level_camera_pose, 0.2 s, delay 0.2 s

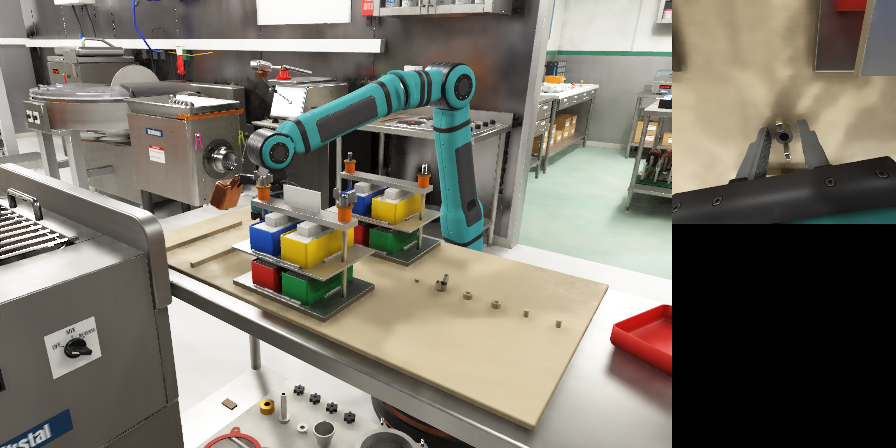R -143 439 1065, 0 100 1, -42 1 -91, 34. Base. Camera 465, 0 34 94, 100 -1 0
R464610516500600501458501409034 B500500500

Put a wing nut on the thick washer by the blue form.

R464610516500600501458500409000
